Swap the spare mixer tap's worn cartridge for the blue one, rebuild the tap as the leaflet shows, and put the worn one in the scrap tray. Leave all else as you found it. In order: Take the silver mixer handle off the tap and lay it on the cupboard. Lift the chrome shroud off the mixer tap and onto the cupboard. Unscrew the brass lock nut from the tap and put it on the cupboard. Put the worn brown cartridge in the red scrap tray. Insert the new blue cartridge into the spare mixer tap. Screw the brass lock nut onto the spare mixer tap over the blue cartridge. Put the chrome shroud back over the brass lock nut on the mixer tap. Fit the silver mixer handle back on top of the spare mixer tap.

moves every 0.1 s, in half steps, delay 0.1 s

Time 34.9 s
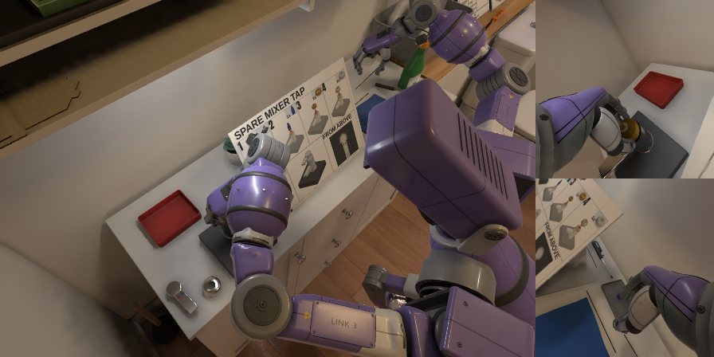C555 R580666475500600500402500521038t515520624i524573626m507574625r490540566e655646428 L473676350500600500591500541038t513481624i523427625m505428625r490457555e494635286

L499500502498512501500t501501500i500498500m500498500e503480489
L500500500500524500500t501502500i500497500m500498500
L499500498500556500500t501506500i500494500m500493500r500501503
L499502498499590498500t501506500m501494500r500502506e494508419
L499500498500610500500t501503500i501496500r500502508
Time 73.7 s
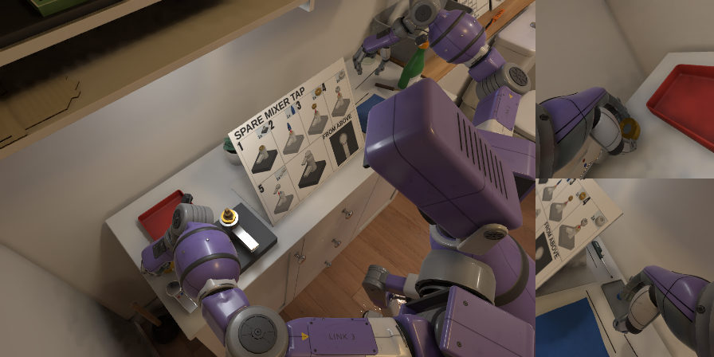C555 R580666475500600500402500521038t515520624i524573626m507574625r490540566e655645428 L432702328500600500594500535038t516480625i524426626m506428625r490457556e493639272

L501496502500502500500t500502500i500497500m500497500
Lt500508500i500492500m500492500r500502504
Li500494500m500492500r500503506
Li499496500r500503507
Lr500501506
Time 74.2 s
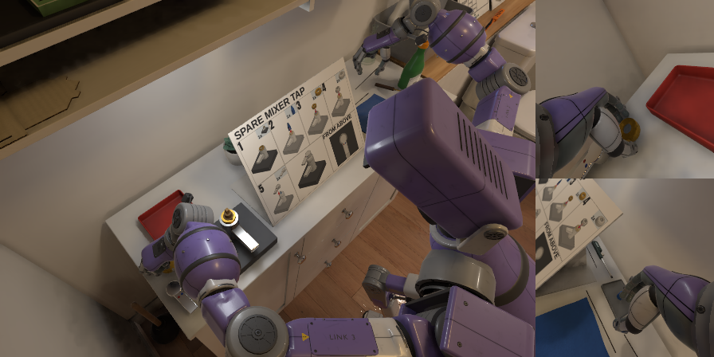C555 R580666475500600500402500521038t515520624i524573626m507574625r490540566e655645428 L432701329500600500594500534054t515487625i524418626m506419625r490459560e493639272

L500498500t500495500i499503500m500503500r500500505
L500480500t500494500i500505500m500505500
L500460500i500505500m500505500
L500438500500502500500t499496500i500505500m500505500
L500424500t499500500i500501500m500501500
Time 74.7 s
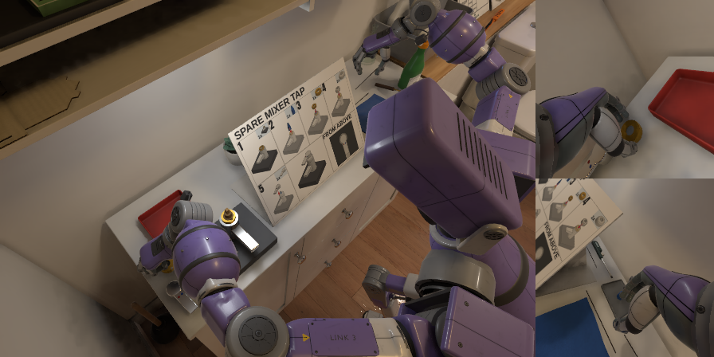C555 R580666475500600500402500521038t515520624i524573626m507574625r490540566e655645428 L432696329500600500594500534045t516483625i524423626m506423625r490460566e493636271

L498406501t500491499i500505499m500504499r500500499e510456499
L500396500t500499500i500503500m500502500r500501500e513448503
L512390507500502500500t500494499i500504499m500503499r500500499
L529396515500504500500t500502500i500500501m500500501r500500501
L551414525500504500500
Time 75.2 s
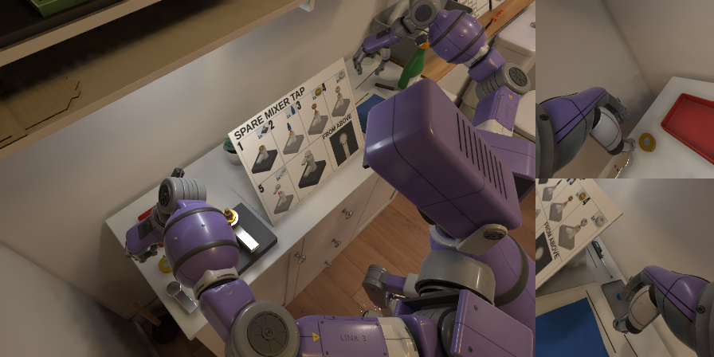C555 R580666475500600500402500521038t515520624i524573626m507574625r490540566e655645428 L434671330500600500595500532035t515477624i523428625m506427625r490460566e496625272

L570434534500506500500i500499500
L585460545499506498500e513468509
L593480549499506498500r500500499e512472513
L590494547498506499500
L583500543500506500500
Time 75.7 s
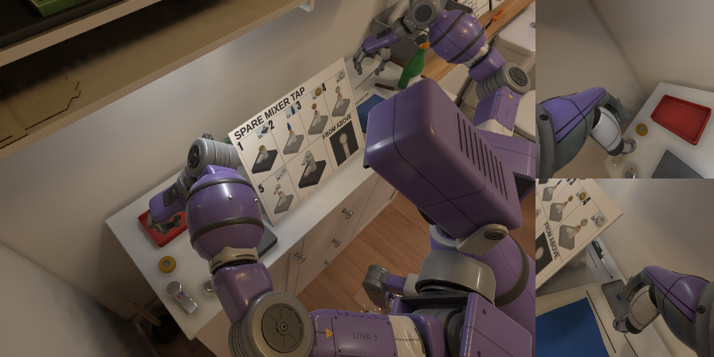C555 R580666475500600500402500521038t515520624i524573626m507574625r490540566e655646428 L453659340500600500596500528038t515479624i523427625m506426626r490460566e499618274

L573502538500504500500
L563504532499504498500
L554508529499504498500
L541514522499504498500
L529518515
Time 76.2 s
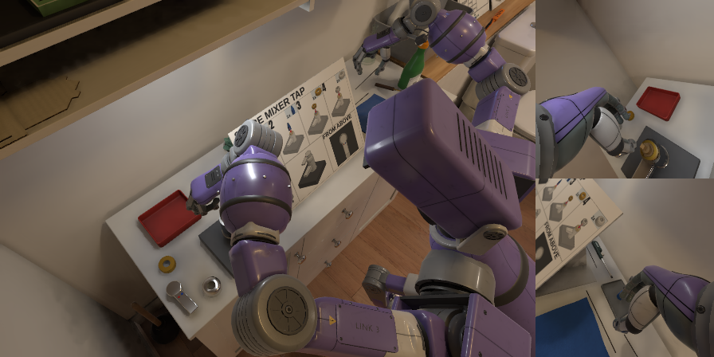C555 R580666475500600500402500521038t515520624i524573626m507574625r490540566e655646428 L470660349499600500597501524038t515479624i523427625m506426626r490460566e500616279

L515520508e499502504
L505514503e501498502
hold
hold
L500516500
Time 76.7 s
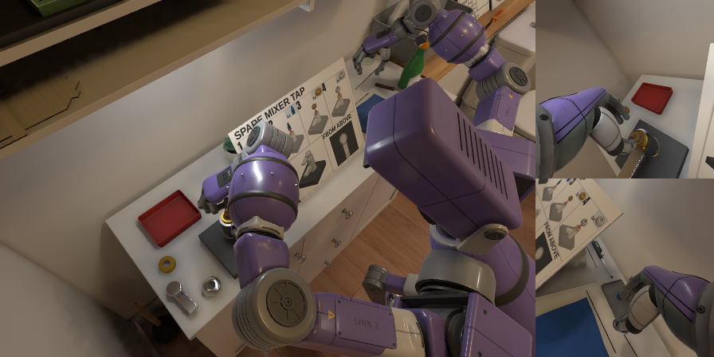C555 R580666475500600500402500521038t515520624i524573626m507574625r490540566e655645428 L473663350500600500597500523038t515479624i523427625m506426626r490460566e500616280

L502532499
L499542498
L499538498
L500532500
L500524500
